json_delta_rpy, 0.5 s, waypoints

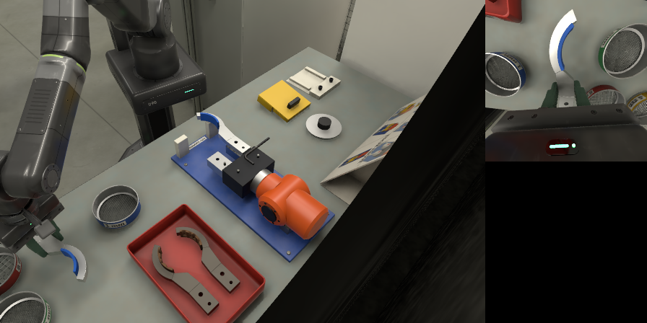R 579 -435 71, 0 0 -100, 49 -87 0, 30. Base. Camera 1059 -277 723, -55 34 -76, 51 86 2

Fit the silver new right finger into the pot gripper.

{"arm": {"position": {"x": -7.1, "y": 40.7, "z": 42.8}, "rotation": {"roll": -0.2, "pitch": 0.1, "yaw": 23.2}, "grip": 0.20}}
